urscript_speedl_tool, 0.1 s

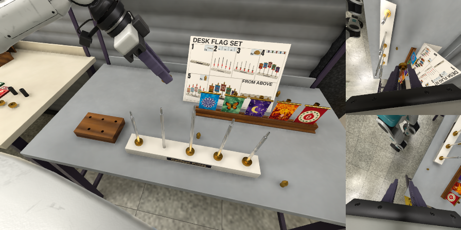R 425 226 -23, 0 100 0, -8 0 100, 38. L -20 267 399, 56 82 13, -21 -1 98, 29. Base. Head 25 48. Camera 564, 0 74 67, 100 0 0

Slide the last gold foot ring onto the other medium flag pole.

speedl(in_tool([0.000, 0.000, 0.000, 0.00, 0.00, 0.00]), a=5) # right
rq_move(179) # right
speedl(in_tool([0.010, -0.038, -0.019, -0.37, 0.03, -0.50]), a=5) # left
rq_move(253) # left
set_base([0.000, 0.000, 0.00])
set_head([0.00, 0.00])
